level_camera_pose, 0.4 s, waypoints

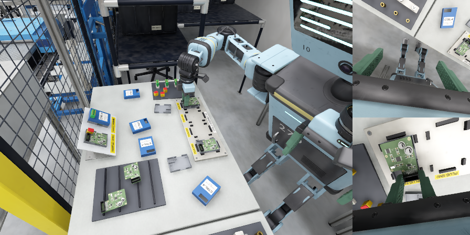R 64 574 701, 0 100 0, 21 0 -98, 30. L 291 327 186, 0 100 0, -49 0 87, 110. Base. Camera 624, 2 70 71, 100 -3 0
R516644425500600500521500402030 L573582296500600500451500587110 B500500500

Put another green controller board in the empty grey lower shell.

R516644425499600500521500402020
